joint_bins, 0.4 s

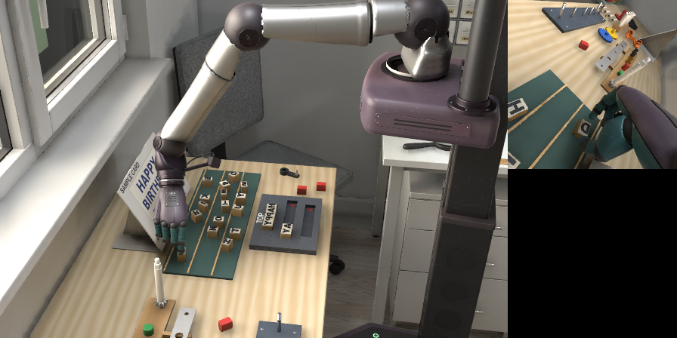R joints -17 92 -8 56 -120 -55 39, 532 217 43, 0 0 -100, -36 93 0, 17, tips 15 24 124, 15 70 125, 6 44 74, -10 40 66, -21 39 59. Torso joints 908. Base. Camera 11 1352 986, 25 -82 -51, -96 -29 0

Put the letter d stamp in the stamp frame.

130 135 132 120 123 130 130 47 128 128 128 128 128 128 128 128 128 128 128 128 128 128 128 129 128 128 128
